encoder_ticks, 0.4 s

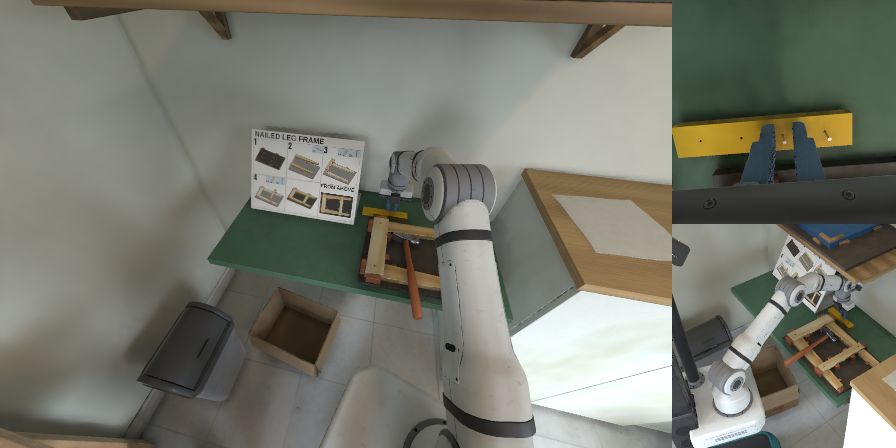R joints -28 56 65 -2 51 13, 697 335 859, 13 4 -99, 28 -96 0, 15. Torso joints 477. Base. Head 29 47. Camera -6 189 1508, 60 33 -73, 49 -87 0
1726,2686,2787,2024,2631,2196,15,477,0,0,2048,2378,2583

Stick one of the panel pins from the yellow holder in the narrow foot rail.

1725,2676,2758,2032,2689,2192,15,477,0,0,2048,2380,2583
